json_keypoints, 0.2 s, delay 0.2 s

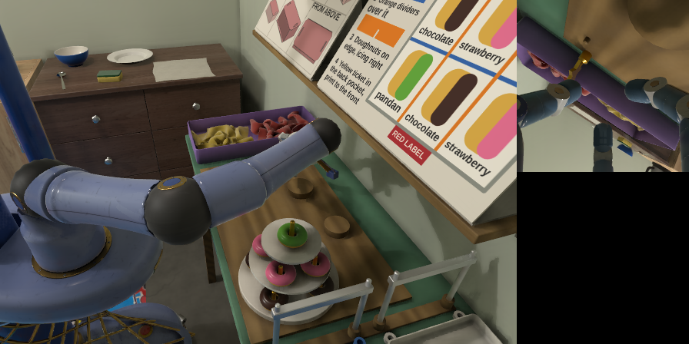R 531 311 102, -18 74 -65, -92 -36 -15, 42, tips 0 -29 147, 26 15 147, -25 15 146. Base. Camera 514 -483 619, -8 80 -59, 99 10 0
{"arm": {"points": [553.0, 222.5, 180.3, 559.7, 322.0, 106.7, 502.3, 299.3, 97.2], "thumb": [0.0, -28.9, 147.0], "index": [25.6, 14.9, 146.7], "middle": [-25.2, 14.7, 146.4]}, "base": [0.0, 0.0, 0.000]}

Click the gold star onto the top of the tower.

{"arm": {"points": [576.2, 303.6, 157.7, 564.0, 405.4, 88.0, 507.9, 378.9, 86.9], "thumb": [0.0, -28.8, 146.9], "index": [25.6, 14.2, 146.9], "middle": [-25.6, 14.1, 147.2]}}
